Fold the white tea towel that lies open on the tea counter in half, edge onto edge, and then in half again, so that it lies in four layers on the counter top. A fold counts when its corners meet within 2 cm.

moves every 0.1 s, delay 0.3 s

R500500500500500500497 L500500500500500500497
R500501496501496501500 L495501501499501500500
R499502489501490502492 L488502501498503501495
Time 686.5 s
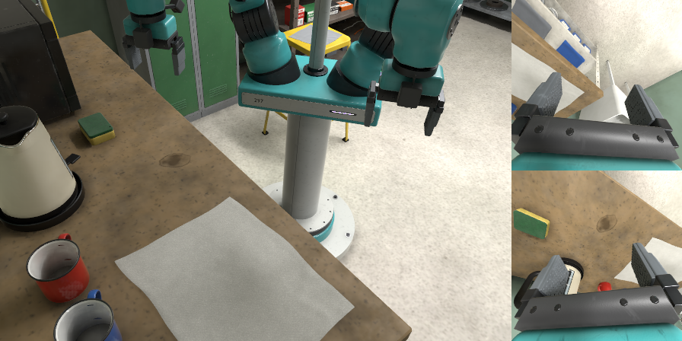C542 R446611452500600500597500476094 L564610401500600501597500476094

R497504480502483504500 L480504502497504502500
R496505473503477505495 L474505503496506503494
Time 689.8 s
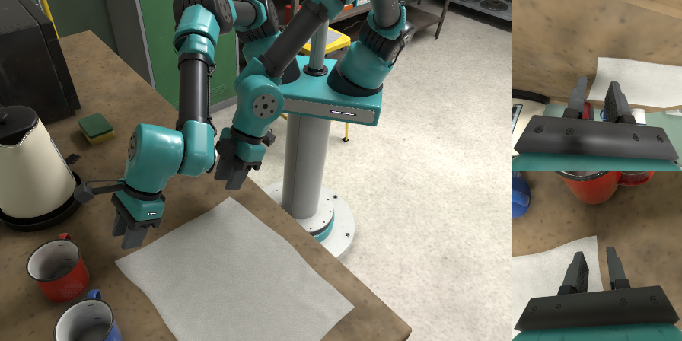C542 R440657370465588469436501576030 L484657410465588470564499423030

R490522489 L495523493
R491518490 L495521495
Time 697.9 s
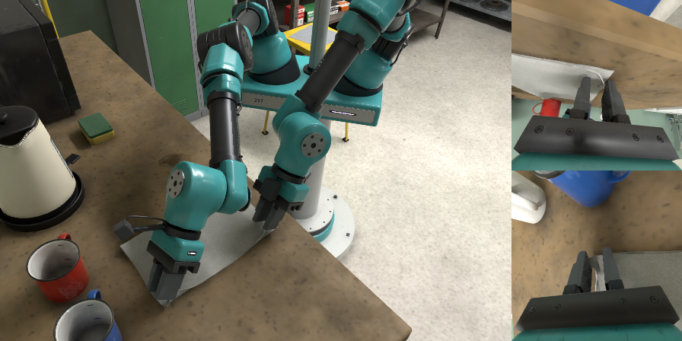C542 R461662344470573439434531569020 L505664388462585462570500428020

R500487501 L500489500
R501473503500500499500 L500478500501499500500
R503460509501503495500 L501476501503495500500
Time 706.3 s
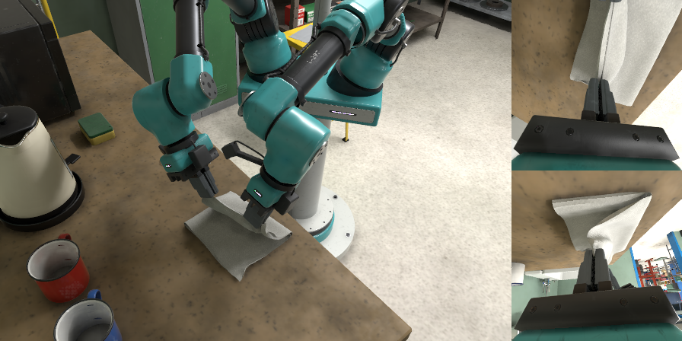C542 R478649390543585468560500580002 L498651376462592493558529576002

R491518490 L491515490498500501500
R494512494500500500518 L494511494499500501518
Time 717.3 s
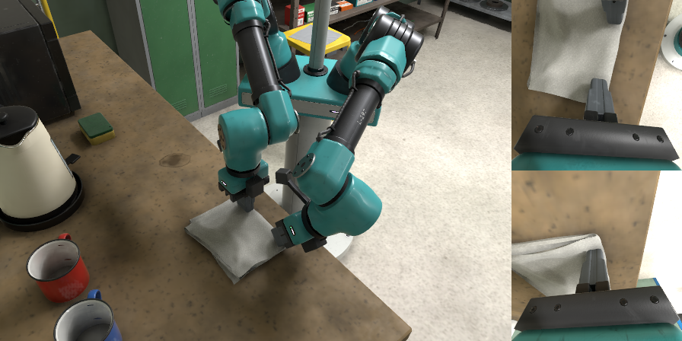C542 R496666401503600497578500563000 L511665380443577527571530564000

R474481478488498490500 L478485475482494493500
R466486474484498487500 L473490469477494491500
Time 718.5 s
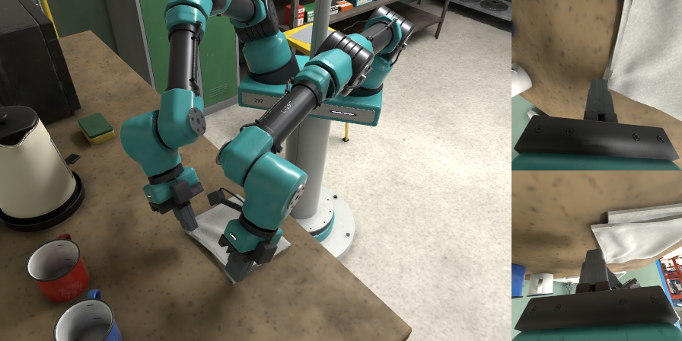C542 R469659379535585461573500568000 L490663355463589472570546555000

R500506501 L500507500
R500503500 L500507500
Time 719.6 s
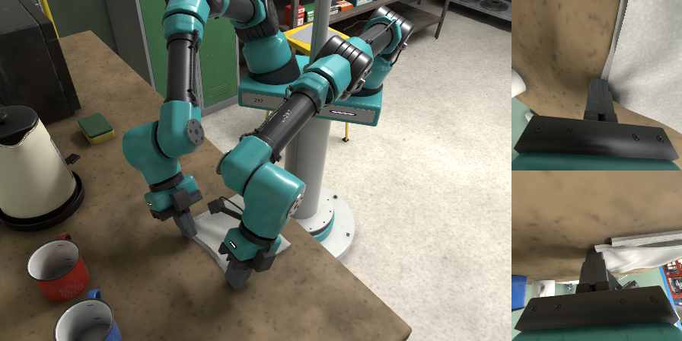C542 R468665380535585460575500567000 L490667355463588472570547554000

R500502504501501500500
hold
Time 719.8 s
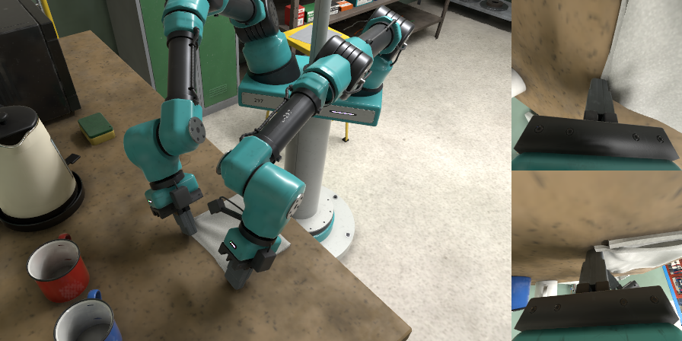C542 R468665382534585459577500564000 L490667355463588472570547554000

hold
R500503502500500500500
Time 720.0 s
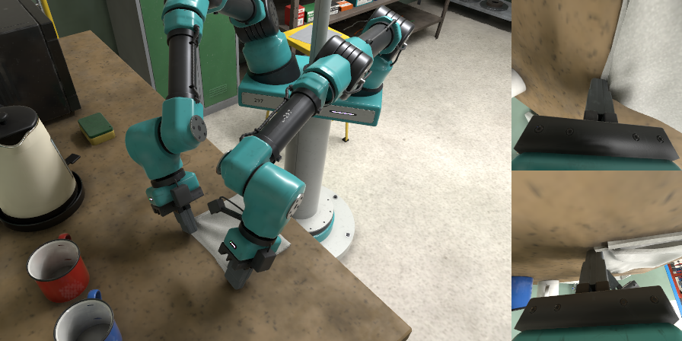C542 R468665383533585459577500563000 L490667355463588472570547554000

R500503503
R501503504
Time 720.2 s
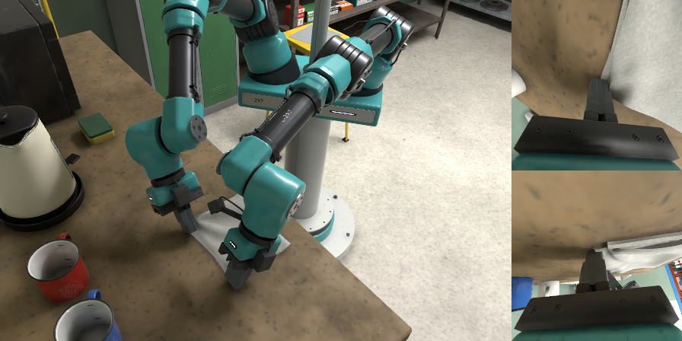C542 R468665383533585459578500563000 L490667355463588472570547554000

R501501504 L500506500
R500492504 L501496501
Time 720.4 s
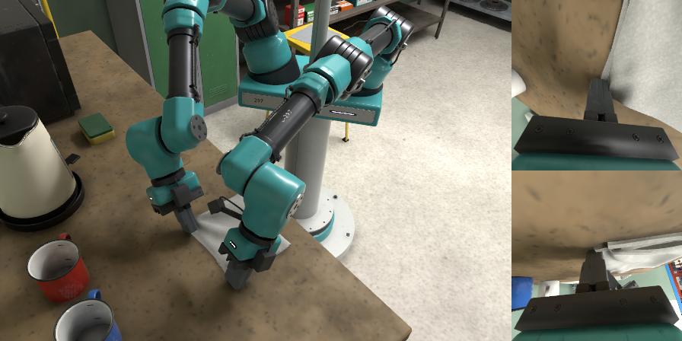C542 R468665383533585459578500563000 L490667355463588472570547554000

R498479505500500500515 L504483502500500499515
R496467511 L511468506
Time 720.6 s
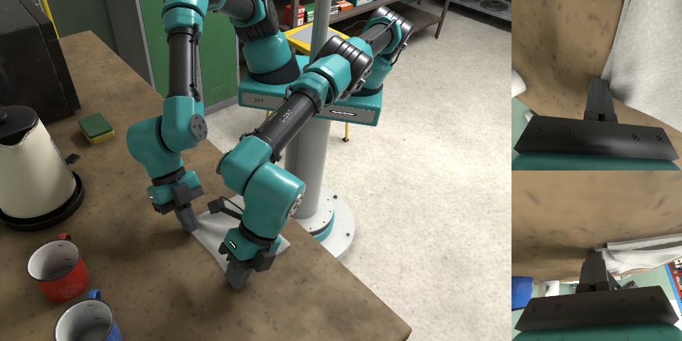C542 R468665384533585459578500563000 L490667355463588472570547554000

R493461520500500500536 L518460511500500500534
R490462529 L526461516
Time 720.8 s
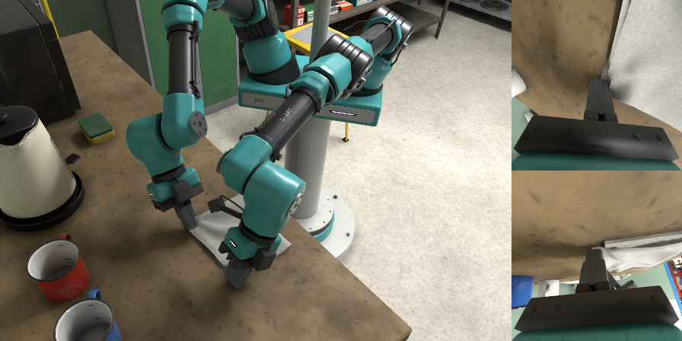C542 R468663385533585459578500563000 L490666355463589472570546555000

R488467534501500500537 L531467519500500500535
R488473536 L533473520
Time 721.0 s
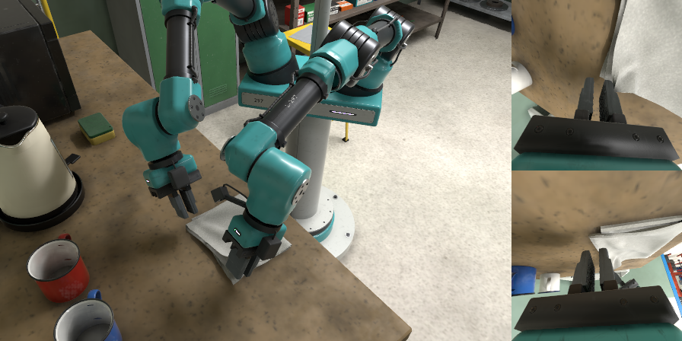C542 R467655388533585459578500563016 L493658357463588472570547554017

R488480533500500500532 L530480518500500499530
R490487528 L525486515
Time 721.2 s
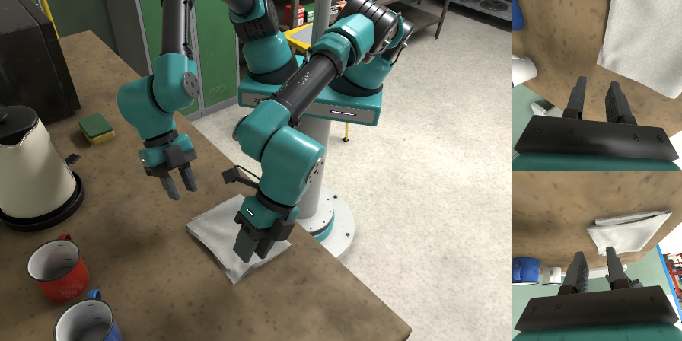C542 R464647395533585459578500563034 L499650361463588471570547554035

R492492522 L520491512
R496497512 L511497506
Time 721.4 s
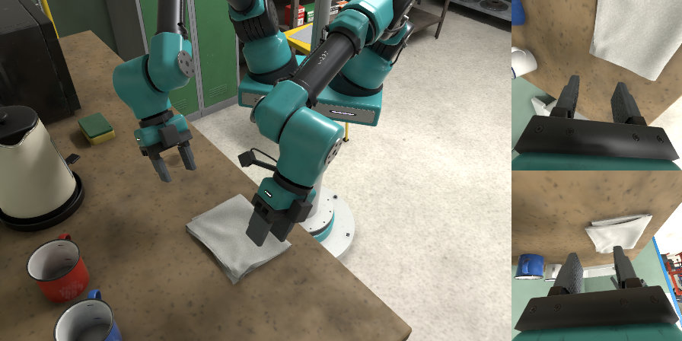C542 R462641402533585459578500563052 L506645365463588471570547554053

R499499504 L504499502
L500501500
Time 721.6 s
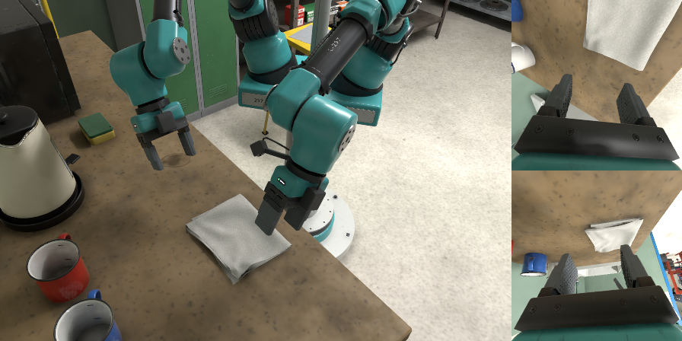C542 R459639408533585458578500563069 L511642368464588471570547554070

hold
hold
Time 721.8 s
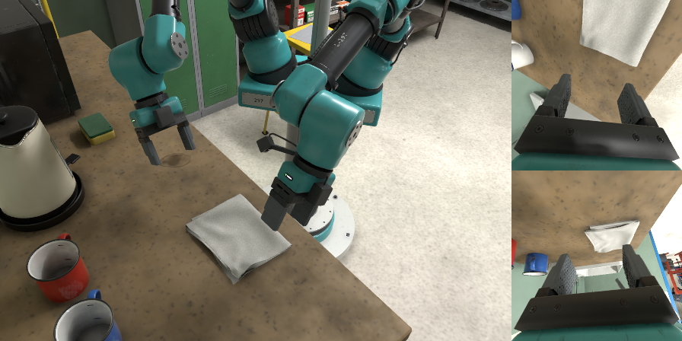C542 R459638410533585459578500563070 L513641369464589471570546554070

hold
hold
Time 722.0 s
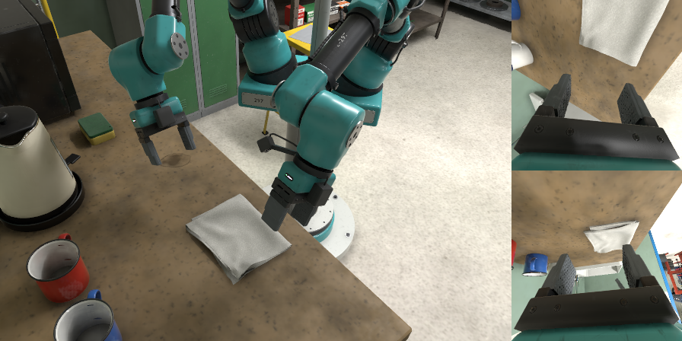C542 R459638410533585459578500563070 L513641370464589471570546554070

hold
hold
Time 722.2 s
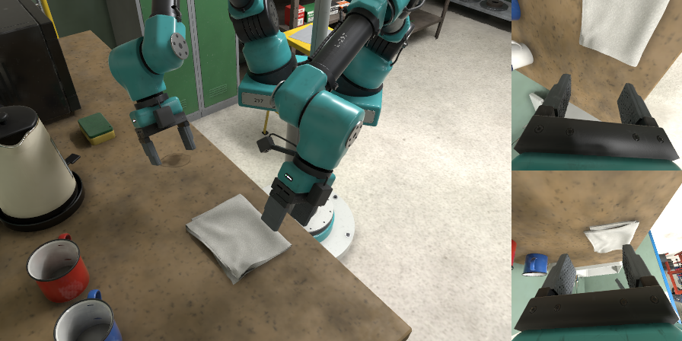C542 R459638410533585459578500563070 L513641370464589471570546554070

hold
hold
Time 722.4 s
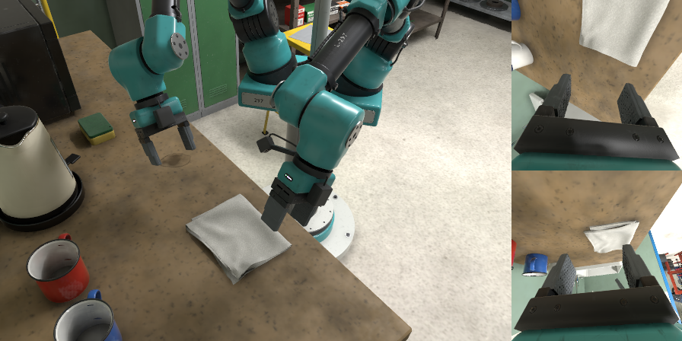C542 R459638410533585459578500563070 L513641370464589471570546554070

hold
hold
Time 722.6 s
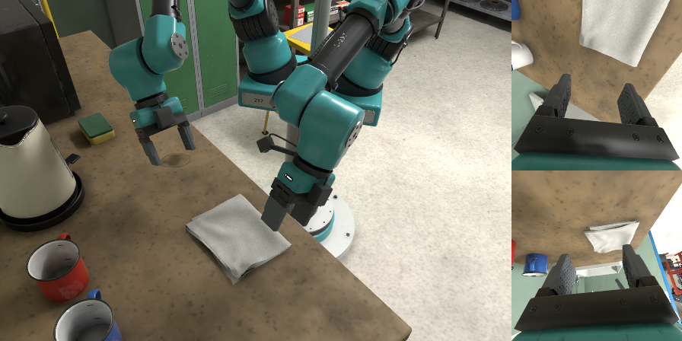C542 R459638410533585459578500563070 L513641370464589471570546554070

hold
hold
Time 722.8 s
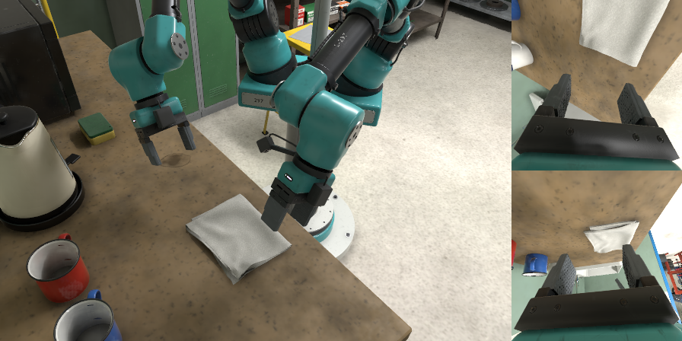C542 R459638410533585459578500563070 L513641370464589471570546554070

done
